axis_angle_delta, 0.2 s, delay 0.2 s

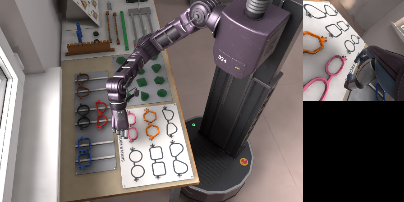R 466 -207 35, 4 -3 -100, 60 80 0, 21, tips 14 16 91, 14 63 91, 5 37 62, -8 34 55, -17 33 50. Base. Camera 850 285 1119, -43 -39 -82, -67 74 1

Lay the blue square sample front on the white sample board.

position: 7.9 -3.0 -0.1; rotation: -0.67 -0.70 -0.25 5.7; gripper: 2.1; thumb: 0.1 0.0 0.0; index: 0.0 0.0 0.0; middle: 0.0 0.0 0.0; ring: 0.0 0.0 0.0; little: 0.0 0.0 0.0
base: 0.0 0.0 0.0
